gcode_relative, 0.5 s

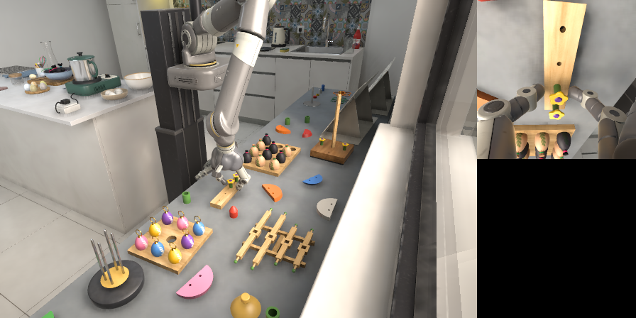R 333 -249 840, -10 26 -96, -99 -6 8, 37, tips 0 -31 176, 30 125 157, 0 30 178, -30 124 157. Base. Camera 840 -1044 1451, -45 76 -48, 87 49 -3

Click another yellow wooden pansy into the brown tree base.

G91 G1 X-1.7 Y1.1 Z-0.5 A0.0 B0.0 C0.0 S33.3
M100 (thumb) 0.0 0.6 0.3
M100 (index) 0.0 -1.2 0.9
M100 (middle) 0.0 -1.5 0.1
M100 (ring) 0.0 -1.1 1.1
